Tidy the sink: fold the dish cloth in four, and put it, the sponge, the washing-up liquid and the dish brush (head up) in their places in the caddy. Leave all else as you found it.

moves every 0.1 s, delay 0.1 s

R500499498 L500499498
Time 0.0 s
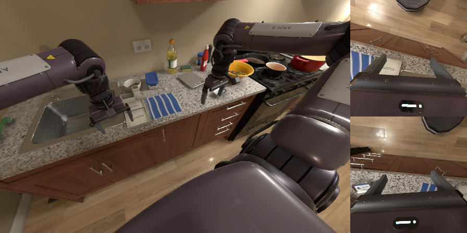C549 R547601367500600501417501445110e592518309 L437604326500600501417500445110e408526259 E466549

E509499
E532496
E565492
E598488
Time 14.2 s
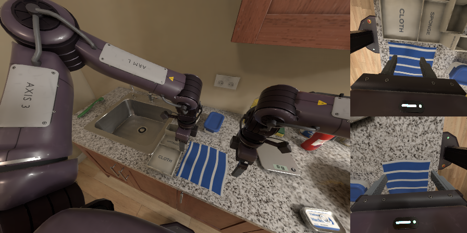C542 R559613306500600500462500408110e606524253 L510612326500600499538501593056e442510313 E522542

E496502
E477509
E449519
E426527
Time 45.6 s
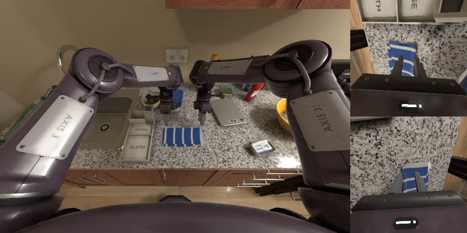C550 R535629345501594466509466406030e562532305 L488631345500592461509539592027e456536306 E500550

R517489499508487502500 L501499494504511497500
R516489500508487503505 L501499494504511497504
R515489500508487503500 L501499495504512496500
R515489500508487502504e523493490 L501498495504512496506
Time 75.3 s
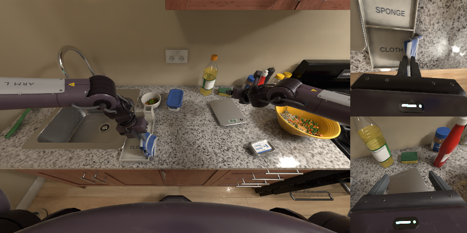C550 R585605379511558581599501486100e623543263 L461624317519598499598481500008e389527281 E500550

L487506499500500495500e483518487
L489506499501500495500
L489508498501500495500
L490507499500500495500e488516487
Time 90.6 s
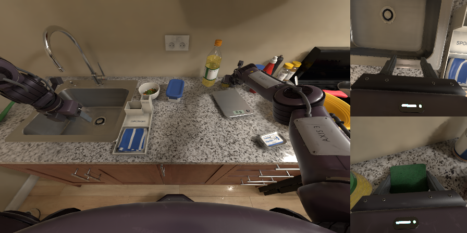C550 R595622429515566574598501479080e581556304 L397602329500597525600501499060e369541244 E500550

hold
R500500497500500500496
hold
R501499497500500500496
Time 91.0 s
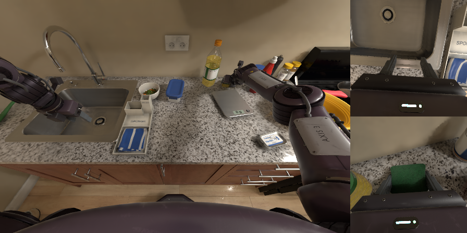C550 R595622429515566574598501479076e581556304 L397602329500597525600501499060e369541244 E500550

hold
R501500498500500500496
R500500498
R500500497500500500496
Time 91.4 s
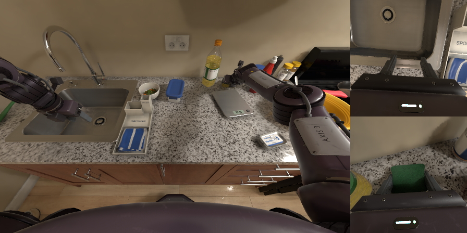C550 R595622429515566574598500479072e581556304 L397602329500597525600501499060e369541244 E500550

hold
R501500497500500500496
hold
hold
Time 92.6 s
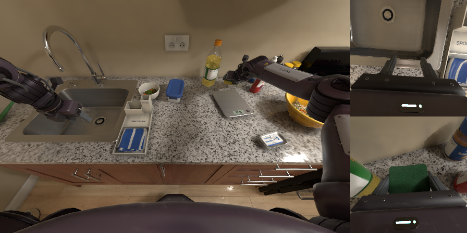C550 R593609420515565574598501479088e596544296 L397602329500597525600501499060e369541244 E500550

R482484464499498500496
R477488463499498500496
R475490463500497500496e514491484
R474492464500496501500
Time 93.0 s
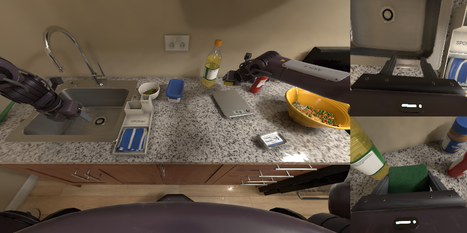C550 R585602405513566574598501482088e607539286 L397602329500597525600501499060e369541244 E500550

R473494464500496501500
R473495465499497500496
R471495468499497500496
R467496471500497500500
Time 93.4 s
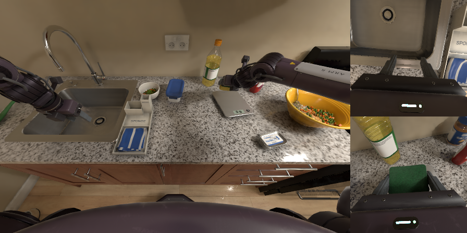C550 R573598390509565575599501488085e613536279 L397602329500597525600501499060e369541244 E500550

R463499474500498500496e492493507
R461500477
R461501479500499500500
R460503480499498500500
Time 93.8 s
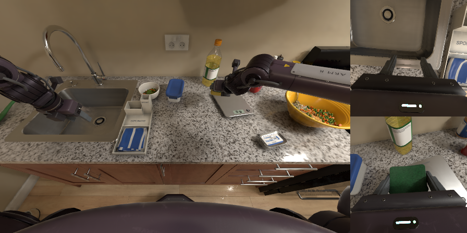C550 R557597379506565576600501491080e610533281 L397602329499597525600501499060e369541245 E500550

R460503481499498500497
R460503481
R461504481500499500500e471493521
R461505480
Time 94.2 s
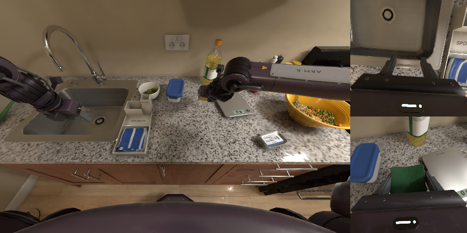C550 R539599371505566575600501493077e602532289 L397602329499597525600501499060e369541244 E500550

R461503479500499500500
R461502479500498500500
R461502480e460489516
R460503479500499500500e451477511
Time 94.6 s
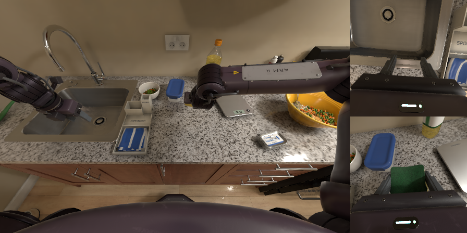C550 R522601362503566575600501495077e588529297 L397602329500597525600501499060e369541244 E500550

R460502479500499500500e445470504
R460502479500499500500e445475500
R460502479500498500500e446480497
R460503479e446483494
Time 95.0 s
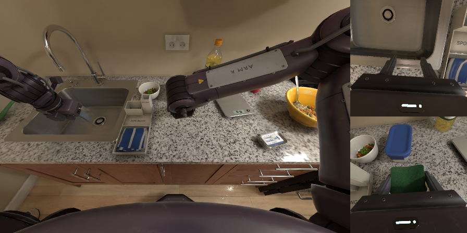C550 R504602354502566575600501497077e565518300 L397602329500597525600501499060e369541244 E500550

R460503480500499500500e448489492
R461503481500499500500
R467502483
R475502487500499501500
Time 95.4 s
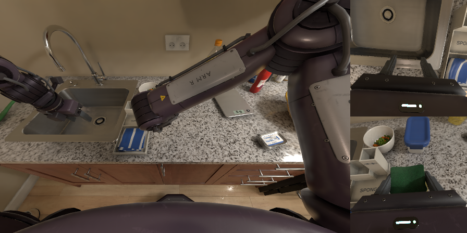C550 R486604345501566576600501499077e544514297 L397602329499597525600501499060e370540245 E500550

R484501491
R491500494500499500500
hold
hold
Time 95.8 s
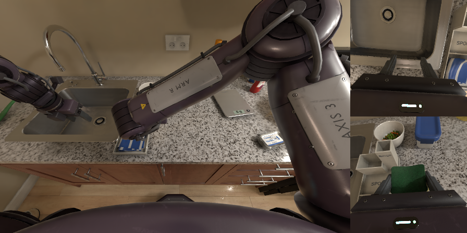C550 R477605342500566575600501500077e536516297 L398602329499597525600501499060e370540245 E500550

hold
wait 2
R501499501
hold
hold
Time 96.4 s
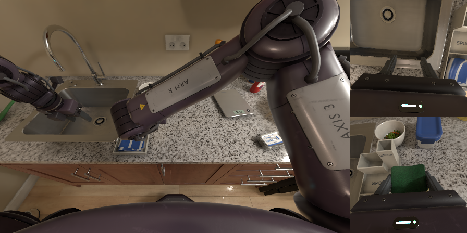C550 R477604342499566575600501500077e536516297 L398602329500597525600501499060e370540245 E500550

hold
B500502500
B500509500
B500522500
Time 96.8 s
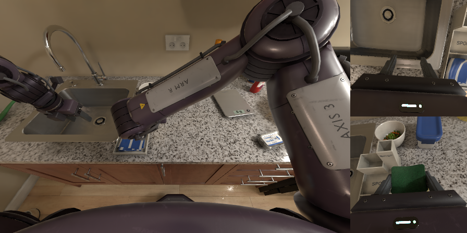C550 R477604342499566575600501500077e536516297 L397602329499597525600501499060e369540245 E500550

R498500499 B500534500
B500541500
B500542500
B500538500
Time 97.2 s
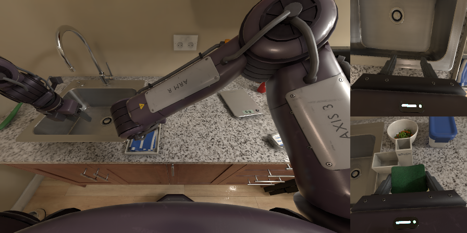C550 R477605342499566575600501500077e538516297 L397602329500597525600501499060e372541245 E500550

B500528500
B500515500
hold
hold
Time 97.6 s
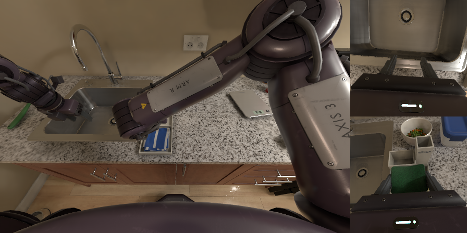C550 R478605342500566575600501500077e539516297 L399602329500597525600500499060e372540245 E500550

hold
hold
hold
hold
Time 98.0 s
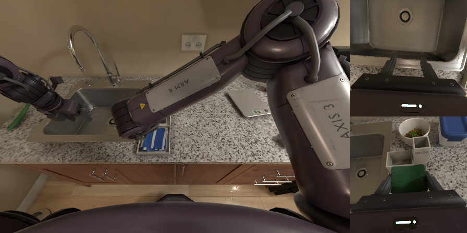C550 R477605342499566575600501500077e536516297 L397602329499597525600501499060e369540245 E500550

hold
hold
R502500500
R500502501
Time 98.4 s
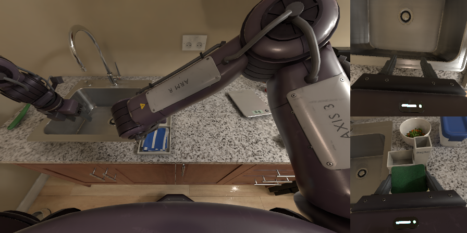C550 R477605342499566575600501500077e536516297 L398602329499597525600501499060e370540245 E500550

R500504503
R501506505
R502509507
R502511507 L501499499
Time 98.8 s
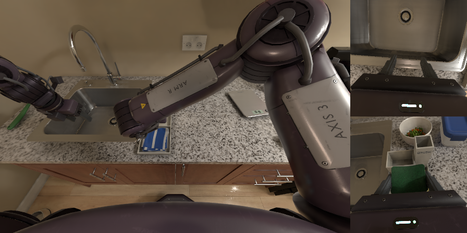C550 R477607344500566575600501500077e536517297 L398602329500597525600501499060e370540245 E500550

R501513504
R501514501
R500515500
R501515500 L501499498
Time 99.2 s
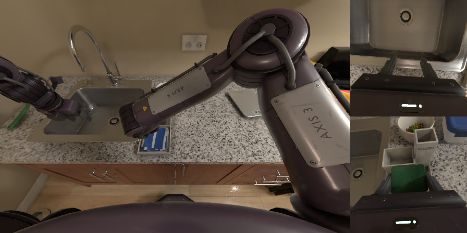C550 R477613346499566575600501500077e535521299 L397602329500597525600501499060e370540245 E500550

R501513499
R501509499
R501506499
R501504499
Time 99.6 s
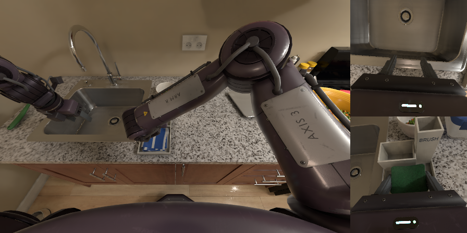C550 R477619347500566575600501500078e533524300 L397602329500597525600501499060e370541245 E500550

hold
hold
hold
R501500499500500500523
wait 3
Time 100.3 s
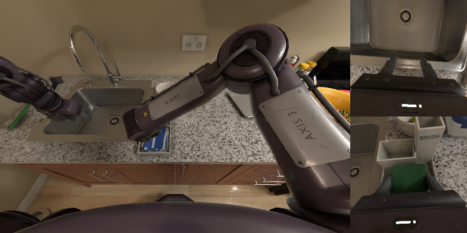C550 R477620347500566575600501500078e532525300 L397602329500597525600501499060e370541245 E500550

hold
hold
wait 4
R501497498
R502494498
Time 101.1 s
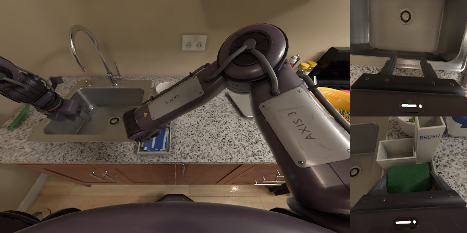C550 R477620347499566575600501500101e532525300 L397602329500597525600501499060e370541245 E500550

R502491497
R501487497
R502482496
R502479495
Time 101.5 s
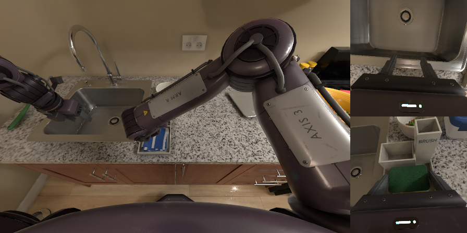C550 R477616346499566575600501500101e534523300 L397602329500597525600501499060e370541245 E500550

R503478493e505486495
R505478492
R506479492e504482491
R506480492e502478487
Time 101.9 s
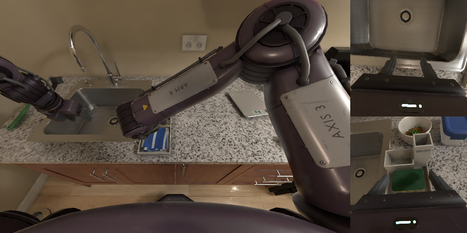C550 R478607343499566575600501500101e537517298 L397602329500597525600501499060e370541245 E500550

R506483492
R505486493
R504491495e502492495
R503494497
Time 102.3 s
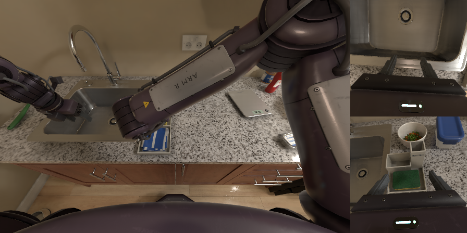C550 R480600341499566575600501500101e539510294 L397602329500597525600501499060e370540245 E500550

Re498495496
hold
hold
hold
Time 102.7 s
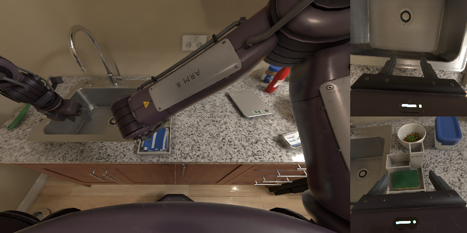C550 R481598340499566575600501500101e538507292 L397602329500597525600501499060e370540245 E500550

R505498500
R510497502501502500503
R519496504501503500500e507495498
R527495506501504500496e509487492
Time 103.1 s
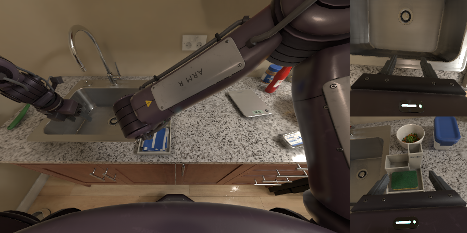C550 R482598341500565576600501499101e539507292 L397602329500597525600501499060e370540245 E500550

R537492508502506500500
R545489510503507500496e523490496
R549489510502508500500
R550489510502508500496
